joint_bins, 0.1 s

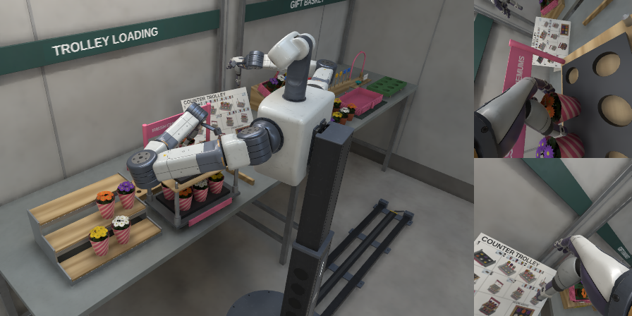R joints 88 82 -82 114 -145 69 -109, 579 -480 425, 37 -21 -91, 78 -45 43, 96, tips 15 -12 123, 21 106 124, 4 106 125, -13 107 122, -28 104 102. L joints 71 38 -76 127 47 -70 10, 479 30 306, 40 15 -91, -34 94 0, 81, tips 15 2 125, 23 -94 126, 6 -95 125, -10 -40 65, -21 -39 59. Torso joints 873. Base. Camera -404 1156 1132, 42 -74 -53, -85 -52 6

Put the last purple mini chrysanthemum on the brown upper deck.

128 128 128 128 128 128 128 255 128 128 128 128 128 128 128 128 128 128 128 128 128 128 128 133 127 131 129 135 124 128 216 128 128 128 128 128 128 128 128 128 128 128 128 128 128 128 128 128 128 128
